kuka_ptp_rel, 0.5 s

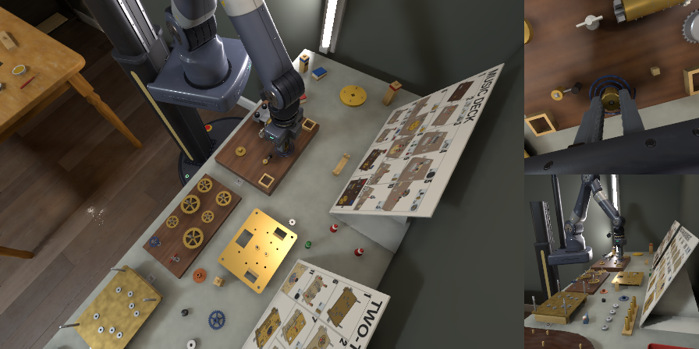R joints 33 36 105 0 38 168, 375 -209 67, 0 -1 -100, 36 93 0, 22. Torso joints 505. Base. Camera 470 -598 720, -18 39 -90, 96 27 -8

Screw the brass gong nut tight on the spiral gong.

PTP_REL {A1 0.01, A2 0.09, A3 -0.06, A4 0.06, A5 -0.05, A6 -6.79}
GRIP(36.5)
